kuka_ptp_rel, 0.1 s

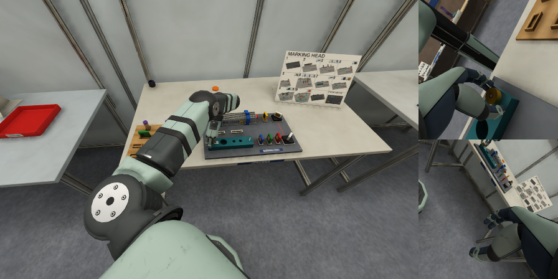R joints 149 36 -66 97 -69 -42 -80, 322 -484 183, 0 0 -100, 57 82 0, 51, tips 12 8 104, 20 71 105, 5 71 105, -8 34 56. L joints 98 15 10 45 71 -88 126, 466 340 60, 0 0 -100, 90 43 0, 41, tips 13 -12 105, 20 -66 105, 5 -66 106, -8 -34 55. Torso joints 776. Base. Head 40 52. Camera 112 48 653, 47 40 -78, 64 -76 0

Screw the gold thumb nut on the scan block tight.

R: GRIP(51.1)
L: PTP_REL {A1 0.07, A2 -0.02, A3 -0.01, A4 0.05, A5 0.04, A6 -0.01, A7 -0.01}
L: GRIP(39.3)
L: SET_thumb({thumb_x -0.2, thumb_y -1.6, thumb_z 0.0})
L: SET_index({index_x 0.2, index_y 2.1, index_z 0.0})
L: SET_middle({middle_x 0.0, middle_y 1.9, middle_z 0.0})
